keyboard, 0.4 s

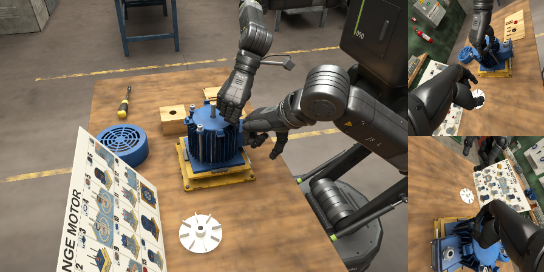R 77 513 678, -12 99 4, -42 -1 -91, 0, tips 18 41 104, 20 52 106, 6 43 73, -10 40 65, -21 39 58. L 126 459 508, 0 100 0, 72 0 -69, 22, tips 15 -21 124, 15 -72 125, 6 -44 74, -10 -40 66, -21 -39 59. Base. Camera 702, -1 64 77, 100 1 0

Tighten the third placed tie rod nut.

R> d1 r8 s1 z15 thumb 0 -9 0 index -3 15 0 middle 0 1 1 little 0 0 1 L> a1 x1
